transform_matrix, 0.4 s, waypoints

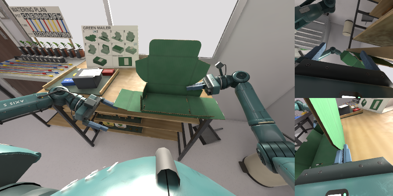R 548 -144 60, 0 95 -31, 100 0 0, 3. L 351 212 5, 0 -87 -50, 100 1 -1, 109. Base. Head 8 43. Camera 111 12 367, 72 10 -68, 14 -99 0
right matrix: 0.002 1.000 0.001 0.548 0.313 -0.001 0.950 -0.144 0.950 -0.002 -0.313 0.060; gripper: 0.003
left matrix: -0.013 1.000 0.000 0.351 0.495 0.007 -0.869 0.212 -0.869 -0.012 -0.495 0.005; gripper: 0.109
base: 0.000 0.000 0.000
head: 0.141 0.750

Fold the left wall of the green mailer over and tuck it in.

right matrix: 0.005 1.000 0.000 0.547 0.315 -0.002 0.949 -0.141 0.949 -0.004 -0.315 0.057; gripper: 0.000
left matrix: 0.132 0.989 0.072 0.368 0.483 -0.001 -0.875 0.175 -0.865 0.150 -0.478 0.060; gripper: 0.110
head: 0.138 0.748
